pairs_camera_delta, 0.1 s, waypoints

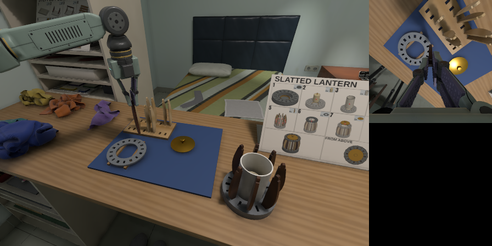R -190 -81 607, 2 82 58, 84 -33 43, 7. Base. Camera 1265, -2 -82 -57

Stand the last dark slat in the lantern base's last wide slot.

position x=+58 y=+22 z=-32 rotation rx=-1.2 ry=-16.8 rz=-11.7 grip=-7 | base forward=+0 left=+0 turn_left=+0.0
